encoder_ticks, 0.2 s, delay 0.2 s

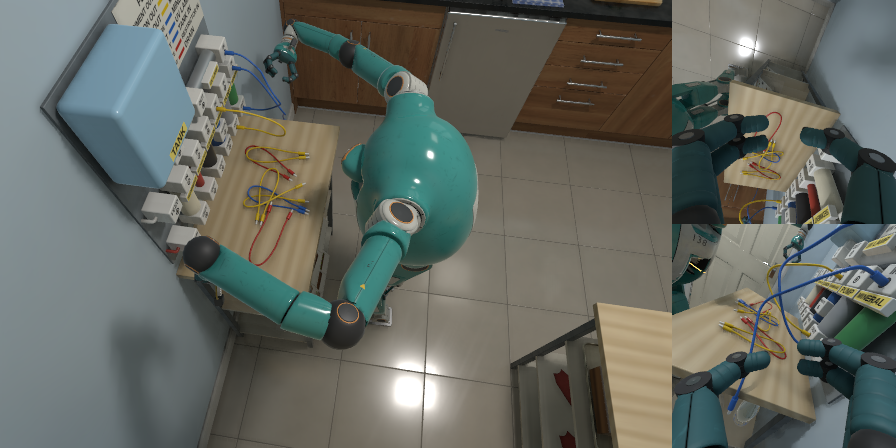R joints 55 63 -27 30 147 -114 -46, 483 -415 1014, 4 99 -14, 82 5 57, 26, tips 0 -22 129, 12 21 130, -12 21 130. L joints 122 100 -97 97 -61 92 36, 413 408 1131, 5 -17 -98, 97 25 0, 30, tips 0 25 129, 12 -23 130, -12 -23 131. Torso joints 473. Base. Camera 94 749 2109, 7 -48 -88, -99 -15 0
2668,2760,1737,2387,3715,748,1528,26,0,-22,129,12,21,130,-12,21,130,3432,3187,948,3154,1351,3100,2463,30,0,25,129,12,-23,130,-12,-23,131,473,0,0,2048

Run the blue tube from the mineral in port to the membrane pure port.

2660,2740,1696,2326,3640,762,1554,24,0,-21,129,12,20,130,-12,20,130,3432,3187,948,3155,1351,3100,2464,31,0,25,130,12,-23,130,-12,-24,131,473,0,0,2048
